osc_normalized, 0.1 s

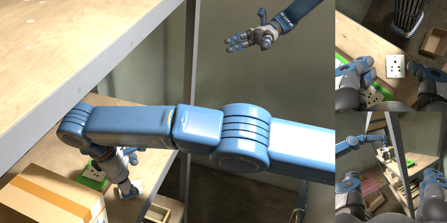R 428 -319 202, 42 90 -7, 85 -42 -33, 115, tips 0 -72 116, 15 70 117, -15 70 117. L 597 213 65, -26 -33 -91, -57 81 -13, 60, tips 0 42 116, 15 -41 118, -15 -41 118. Camera 317 678 674, 29 -74 -61, -93 -36 0

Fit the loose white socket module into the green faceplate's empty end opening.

[0.000, 0.000, 0.000, 0.000, 0.000, 0.000, -1.00, 0.000, 0.000, 0.000, 0.000, 0.000, 0.000, 0.000, 0.000, 0.000, -0.004, 0.002, 0.000, -0.001, 0.002, -0.012, -0.05, 0.000, 0.000, 0.000, 0.000, 0.000, 0.000, 0.000, 0.000, 0.000]
